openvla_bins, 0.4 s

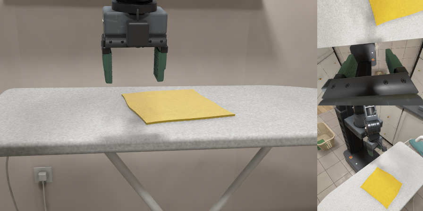R -42 -56 572, -4 90 44, 98 -5 19, 74. Camera 1123, 2 -95 -30

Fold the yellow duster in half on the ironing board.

129 126 198 160 113 127 190
